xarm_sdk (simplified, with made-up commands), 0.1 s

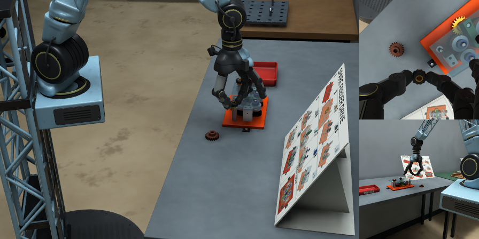R 571 -166 120, 1 -1 -100, 88 47 1, 21, tips 0 -23 175, 30 97 176, 0 21 178, -30 97 176. Camera 207 -1664 949, 11 86 -50, 99 -15 -5
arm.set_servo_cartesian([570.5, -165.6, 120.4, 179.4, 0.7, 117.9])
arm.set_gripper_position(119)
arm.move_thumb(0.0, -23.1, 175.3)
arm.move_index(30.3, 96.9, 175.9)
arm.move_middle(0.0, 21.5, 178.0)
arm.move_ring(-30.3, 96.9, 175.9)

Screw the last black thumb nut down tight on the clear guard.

arm.set_servo_cartesian([571.9, -160.9, 132.1, 180.2, 0.6, 140.4])
arm.set_gripper_position(37)
arm.move_thumb(0.0, -0.6, 166.2)
arm.move_index(30.3, 97.2, 175.8)
arm.move_middle(0.0, -14.3, 160.3)
arm.move_ring(-30.3, 97.2, 175.8)
